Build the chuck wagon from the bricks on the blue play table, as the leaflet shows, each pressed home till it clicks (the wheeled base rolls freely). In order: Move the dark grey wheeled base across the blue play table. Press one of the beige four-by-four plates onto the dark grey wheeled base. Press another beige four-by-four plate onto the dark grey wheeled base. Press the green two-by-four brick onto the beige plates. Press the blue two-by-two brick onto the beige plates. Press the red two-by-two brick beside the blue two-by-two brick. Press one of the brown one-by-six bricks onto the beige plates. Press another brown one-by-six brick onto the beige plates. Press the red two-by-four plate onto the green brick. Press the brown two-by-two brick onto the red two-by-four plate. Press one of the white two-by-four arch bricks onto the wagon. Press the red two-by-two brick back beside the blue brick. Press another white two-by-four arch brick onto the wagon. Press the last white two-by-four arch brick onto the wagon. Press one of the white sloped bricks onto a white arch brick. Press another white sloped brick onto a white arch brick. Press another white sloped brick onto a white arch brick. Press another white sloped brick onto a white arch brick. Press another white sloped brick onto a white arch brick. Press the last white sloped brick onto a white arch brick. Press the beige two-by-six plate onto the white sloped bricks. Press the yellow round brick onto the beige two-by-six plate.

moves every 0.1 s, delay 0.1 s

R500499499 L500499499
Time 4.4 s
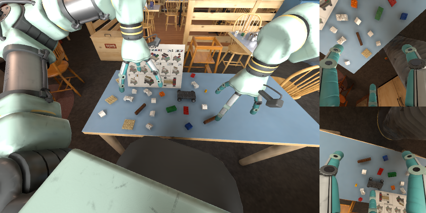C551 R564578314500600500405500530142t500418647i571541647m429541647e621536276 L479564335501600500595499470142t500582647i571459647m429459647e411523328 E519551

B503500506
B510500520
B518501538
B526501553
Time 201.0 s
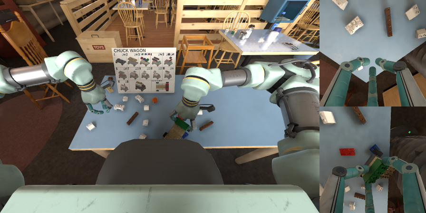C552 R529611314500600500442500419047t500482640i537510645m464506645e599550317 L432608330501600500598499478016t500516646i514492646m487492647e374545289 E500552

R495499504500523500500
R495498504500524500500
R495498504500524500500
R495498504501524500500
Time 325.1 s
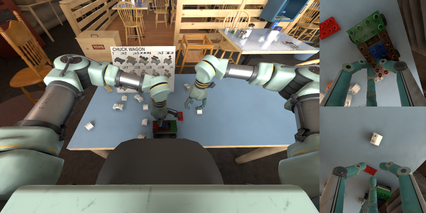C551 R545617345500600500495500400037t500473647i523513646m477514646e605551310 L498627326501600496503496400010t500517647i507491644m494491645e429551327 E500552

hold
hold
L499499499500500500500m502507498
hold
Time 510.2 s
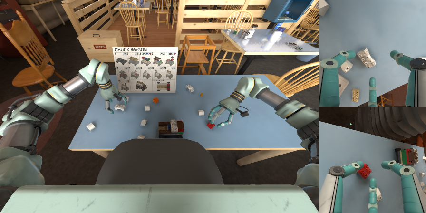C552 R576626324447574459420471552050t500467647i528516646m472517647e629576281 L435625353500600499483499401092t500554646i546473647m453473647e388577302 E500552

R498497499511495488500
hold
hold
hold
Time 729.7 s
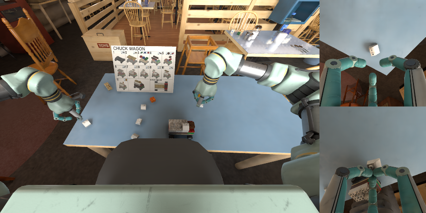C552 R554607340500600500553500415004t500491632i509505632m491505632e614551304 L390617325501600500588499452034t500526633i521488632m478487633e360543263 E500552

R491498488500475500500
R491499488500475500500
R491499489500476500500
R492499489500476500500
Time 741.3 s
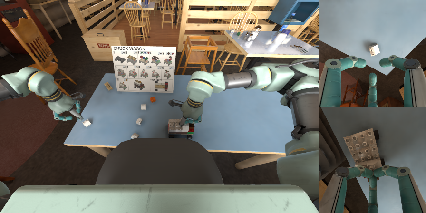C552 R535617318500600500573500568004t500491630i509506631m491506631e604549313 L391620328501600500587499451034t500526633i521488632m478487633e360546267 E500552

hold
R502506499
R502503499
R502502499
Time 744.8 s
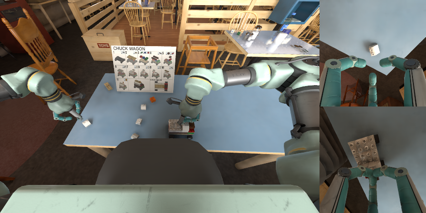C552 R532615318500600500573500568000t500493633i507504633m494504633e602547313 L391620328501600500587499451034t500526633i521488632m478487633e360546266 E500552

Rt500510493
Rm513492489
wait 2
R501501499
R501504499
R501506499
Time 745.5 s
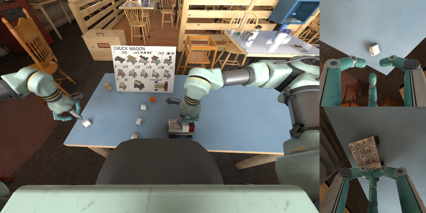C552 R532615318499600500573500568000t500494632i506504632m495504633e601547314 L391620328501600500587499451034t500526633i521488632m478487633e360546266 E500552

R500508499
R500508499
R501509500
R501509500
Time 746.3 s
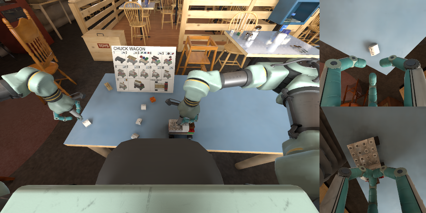C552 R532617319499600501573500568000t500494631i506503631m495504632e601549315 L391620328501600500587499451034t500526633i521488632m478487633e360546266 E500552

hold
hold
hold
hold
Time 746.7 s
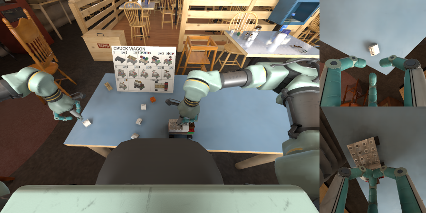C552 R531617319499600501573500568000t500494631i506503631m495504631e601549315 L391621328501600500587499451034t500526633i521488632m478487633e360546267 E500552

hold
R502508499
R502505499
R502502499
R502501499
R502500499
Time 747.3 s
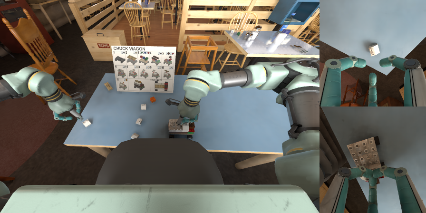C552 R532617319499600500573500568000t500494631i506503631m495503631e601549315 L391621328501600500587499451034t500526633i521488632m478487633e360546267 E500552

hold
R501500499
R501499499
hold
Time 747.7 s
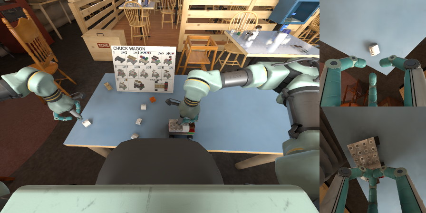C552 R532616319499600500573500568000t500494631i506503632m495503632e601548314 L391620328501600500587499451034t500526633i521488632m478487633e360546266 E500552

hold
R501500499
hold
hold
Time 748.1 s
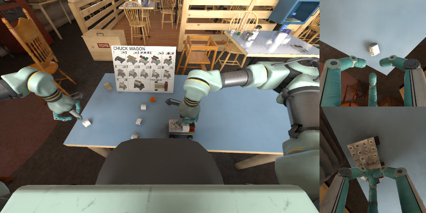C552 R532616318499600500573500568000t500494632i506503632m495504632e601548314 L391620328501600500587499451034t500526633i521488632m478487633e360546266 E500552

R501498499
hold
R501497499
R501496499
R501496499
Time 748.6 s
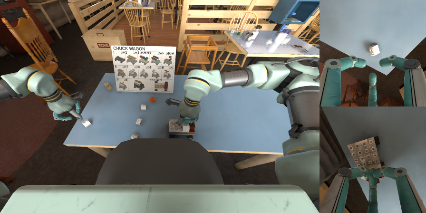C552 R532616318499600500573500568000t500494632i506504632m495504632e601548314 L391620328501600500587499451034t500526633i521488632m478487633e360546266 E500552

R501495499
R500495499
R500493499
R500492499
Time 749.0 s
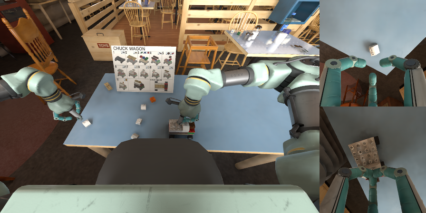C552 R532615318499600500573500568000t500494632i506504632m495504632e601547314 L391620328501600500587499451034t500526633i521488632m478487633e360546266 E500552

R501492499
R501492499
R502492499
R501493499
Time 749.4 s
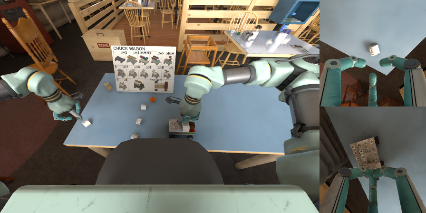C552 R532613318499600500573500568000t500494632i506504632m495504632e601546314 L391620328501600500587499451034t500526633i521488632m478487633e360546266 E500552

hold
hold
R501499499
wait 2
R503493500t500507495i490494491m510493491
R507487503t500496499i501500497m499500497
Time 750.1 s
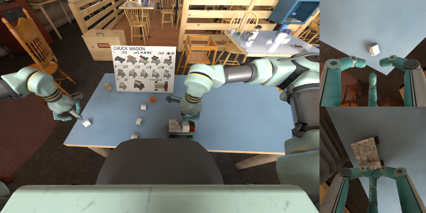C552 R532612318499600500573500568000t500494632i506504632m495504632e601545314 L391620328501600500587499451034t500526633i521488632m478487633e360546266 E500552

R517485511t500485501i514508500m486508500
R528487520500499500500t500479502i518510501m482510501
R538492527t500483502i515509502
R545495532500498500500
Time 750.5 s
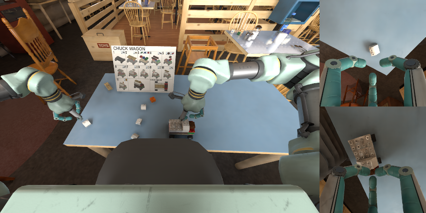C552 R536608321500600500573500568021t500481633i516509632m484509632e605542311 L391620328501600500587499451034t500526633i521488632m478487633e360546266 E500552

R549497534t500497499m496502500
R551497535t500499500
R551498535500498499500
R550499535
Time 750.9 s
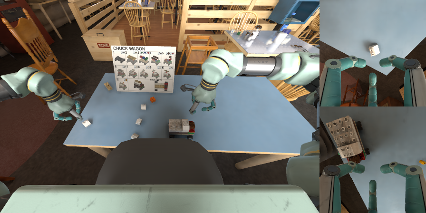C552 R549604330499600500571501570040t500472633i524514633m476514633e614538303 L390617325501600500588499452034t500526633i521488632m478487633e360543263 E500552

R550501535501498500500
R550502536501498500500
R551502536
R550501535501498499500
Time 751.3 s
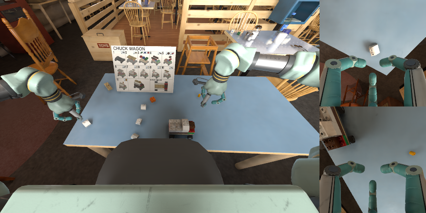C552 R565604342499600500570501571040t500472633i524514633m475514633e619537298 L390617325501600500588499452034t500526633i521488632m478487633e360543263 E500552

R548501533
R543501530
R536501525501499500500
R528502519
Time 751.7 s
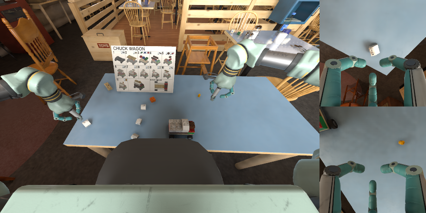C552 R580605353500600500569500573040t500472633i524514633m475514633e621537296 L390617325500600500588499452034t500526633i521488632m478487633e360543263 E500552

R518501511
hold
hold
hold
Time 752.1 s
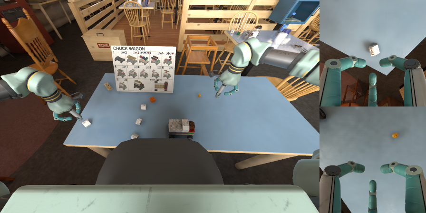C552 R587606358499600500568500573040t500472633i524514633m475514633e621538296 L390617325500600500588499452034t500526633i521488632m478487633e360543263 E500552

hold
L502512499500499500500t500495500i497502500m504502500
L503526500500498500500t500487500i490506500m511506500
L503538500500497500500t500491500i492505500m508505500
L501541500t500498498i496502498m503502497
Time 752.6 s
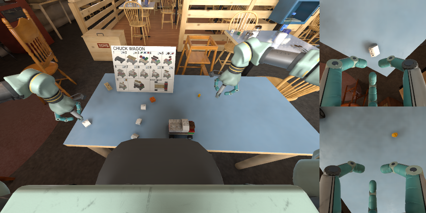C552 R587606358500600501568500573040t500472633i524514633m475514633e621538296 L391620325500600500588499453025t500520633i518489633m482489633e360544264 E500552

L501530499t500500499i498501500m503502500
L500517498t500498500i497501500m503502500
hold
Lt500499500i498501499m502501499
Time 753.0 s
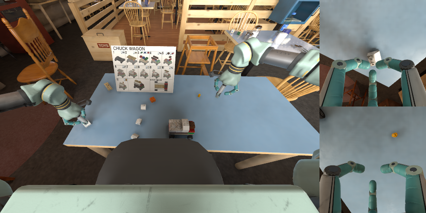C552 R587606358500600501568500573040t500472633i524514633m475514633e621538296 L391631325501600499589499454014t500516632i513492632m488493633e361547266 E500552

Lt500496498i494504496m506504496
Lt500499499i499501499m502501499
Lt500497499i496503498m504502498
L500499499500499500500t500500501i503499502m497498502
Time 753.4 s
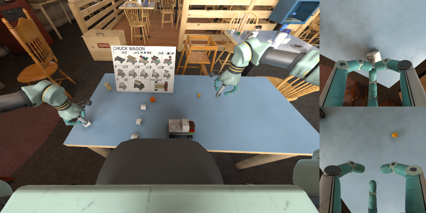C552 R587606358500600501568500573040t500472633i524514633m475514633e621538296 L391632325501600500589499454005t500512631i508495630m492496630e361548266 E500552

hold
L500500499
L501500499t500501501i501499501
L501500499
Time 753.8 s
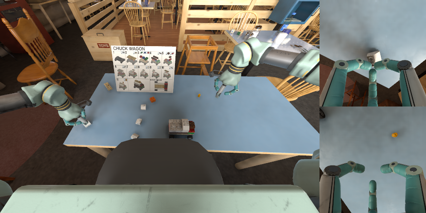C552 R587606358500600501568500573040t500472633i524514633m475514633e621538296 L391632325501600500589499455008t500512632i511494632m489494632e361548266 E500552

L501500499
hold
L500500498
hold
L500500499
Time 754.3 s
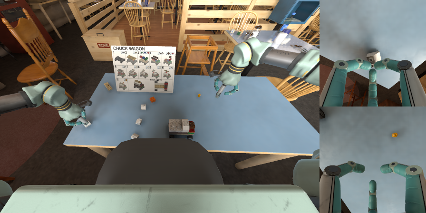C552 R587606358500600501568500573040t500472633i524514633m475514633e621538296 L391632325501600500589499455009t500513633i511494632m489494632e361548266 E500552

L500500499
hold
L500500499
L500500499
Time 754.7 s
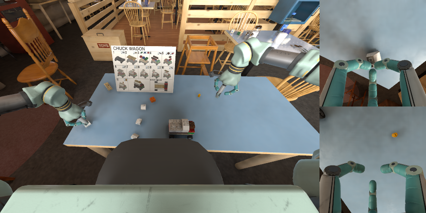C552 R587606358500600501568500573040t500472633i524514633m475514633e621538296 L391633325501600500589499455009t500513633i511494632m489494632e361548266 E500552

L500501499
hold
hold
L500500500
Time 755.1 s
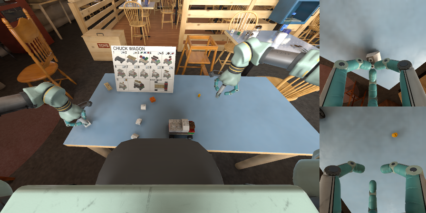C552 R587606358500600501568500573040t500472633i524514633m475514633e621538296 L391633325501600500589499455009t500513633i511494632m489494632e361548266 E500552

hold
hold
L501501499
hold
L500499499
Li500500501m500500501
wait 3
Li501500501
L501499499t500497500i497502500m503501500
Lt500495500i496502500m504502500
Li496502500m504503500
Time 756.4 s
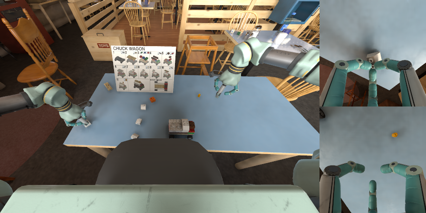C552 R587606358500600501568500573040t500472633i524514633m475514633e621538296 L390633325501600500589499455008t500512632i510494633m490494633e361548266 E500552

Lt500500499i499501499m501501499
Lt500497497i495504496m505503496
hold
Li495503496
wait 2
L500497498
L501494499
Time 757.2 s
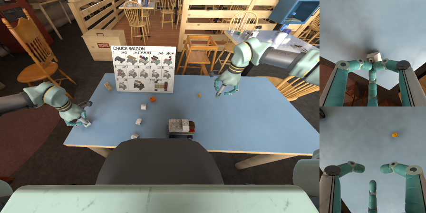C552 R587606358500600501568500573040t500472633i524514633m475514633e621538296 L391633325501600500589499455004t500510632i509495632m492495632e361548266 E500552

L501492499
L501490500
L500490499t500496498i494503496m505503496
L500491499t500495497i493504495m506504495
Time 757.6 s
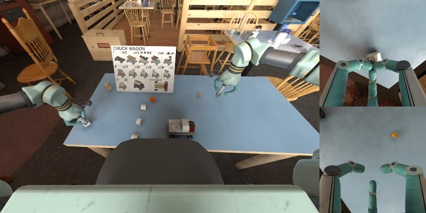C552 R587606358500600501568500573040t500472633i524514633m475514633e621538296 L391632325501600500589499455004t500510632i509495632m492495632e361548266 E500552

L500493499
Lt500494496i492505494m508505494
hold
Li491506493m509505493
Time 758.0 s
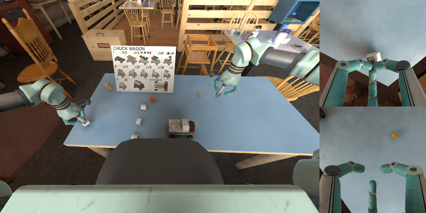C552 R587606358500600501568500573040t500472633i524514633m475514633e621538296 L391630325501600500589499455004t500510632i509495632m492495632e361547265 E500552

Lt500493495i490506492m510506492
hold
L501497499t500492494i489507491m511506491
L501492499
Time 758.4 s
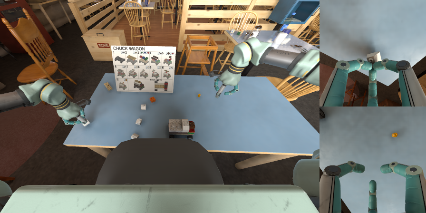C552 R587606358500600501568500573040t500472633i524514633m475514633e621538296 L391630325501600500589499455004t500510632i509495632m492495632e361547265 E500552

L500484499t500491494i488507490m512507490
L500474499
L500464499500501500500
L503455499500504500500
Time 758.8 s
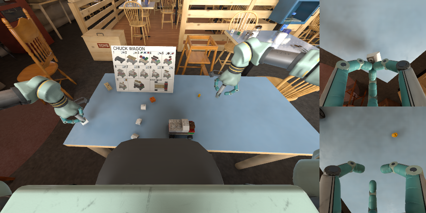C552 R587606358500600501568500573040t500472633i524514633m475514633e621538296 L391625325501600500589499455004t500510632i509495632m492495632e360546264 E500552

L509451498500507500500
L522459497500509500500
L536471496500510500500
L547484494499510500500
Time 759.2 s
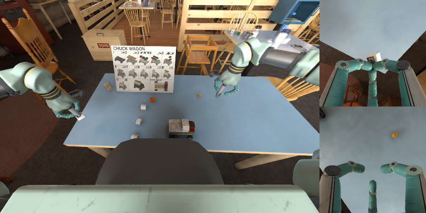C552 R587606358500600501568500573040t500472633i524514633m475514633e621538296 L394612325501600500586500449004t500510632i509495632m492495632e360543263 E500552

L553492493499510500500
L555497492499510500500e514491531
L555498493500510500500
L554498494500510499500
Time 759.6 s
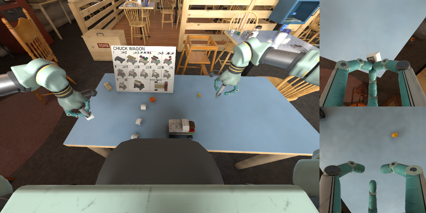C552 R587606358500600501568500573040t500472633i524514633m475514633e621538296 L410609323500600499580499440004t500510633i509495632m492495632e363540270 E500552

L553499494500510499500
L554499494500510499500
L555499493500511499500
L555498494500511499500
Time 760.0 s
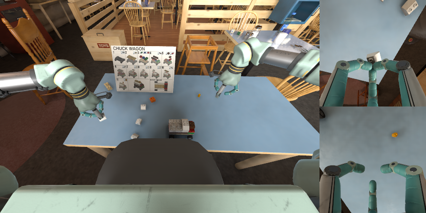C552 R587606358500600501568500573040t500472633i524514633m475514633e621538296 L427609322500600499573499431004t500510633i509495632m492495632e369538281 E500552

L556497494500510499500
L556498494500510500500
L556498494500510500500
L555499493500510500500
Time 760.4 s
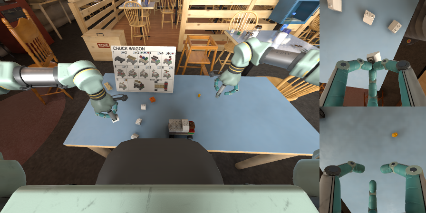C552 R587606358500600501568500573040t500472633i524514633m475514633e621538296 L444609320500600499565499424004t500510633i509495632m492495632e378537293 E500552

L555499493500511499500
L554499493500511499500
L554499493500511499500
L554500493500510499500
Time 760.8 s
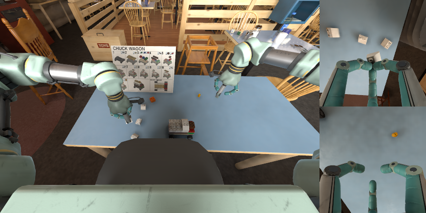C552 R587606358500600501568500573040t500472633i524514633m475514633e621538296 L461609318500600499555499417004t500510633i509495632m492495632e391536306 E500552

L554500493500510500500
L553500492500510500500
L553499492500510500500
L553499492500510499500
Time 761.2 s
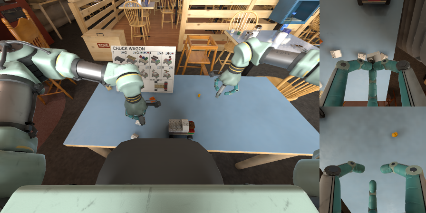C552 R587606358500600501568500573040t500472633i524514633m475514633e621538296 L478609316500600499546499411003t500510633i509495632m492495632e407536315 E500552

L554498492500510499500
L555498493500511499500
L555498493500511499500
L554499494500511499500
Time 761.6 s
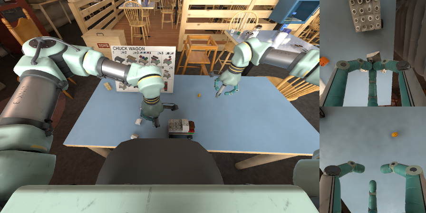C552 R587606358500600501568500573040t500472633i524514633m475514633e621538296 L495609314500600499535499407003t500510632i509495632m492495632e424536321 E500552

L553499494500510499500
L550499494500508500500
L546499494500506500500
L537502495
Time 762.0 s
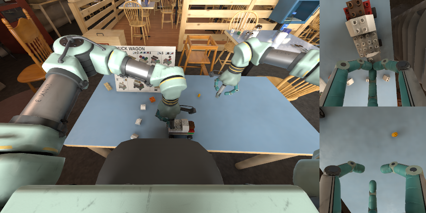C552 R586606358500600501568500573040t500472633i524514633m475514633e620538296 L512609313500600498526498403003t500510632i509495632m492495632e442536324 E500552

L527504496
L515504498
hold
L501500499500500499500
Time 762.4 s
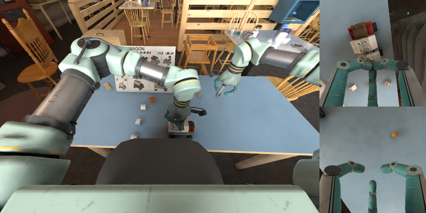C552 R586606358500600501568500573040t500472633i524514633m475514633e620538296 L520610312500600498523498403003t500510632i509495632m492495632e452537324 E500552

hold
hold
hold
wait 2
L498499499
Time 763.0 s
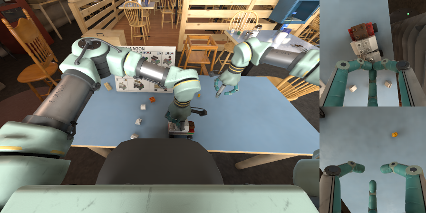C552 R586606358500600501568500573040t500472633i524514633m475514633e620538296 L521610312501600498523498403003t500510632i509495632m492495632e452537324 E500552

hold
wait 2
L500501499
L501502499
L501503499
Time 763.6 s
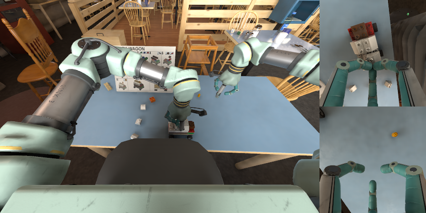C552 R586606358500600501568500573040t500472633i524514633m475514633e620538296 L520611312501600498523498403003t500510632i509495632m492495632e452537324 E500552

L502502499t500491493m511506491
L501502500
L501502500
hold
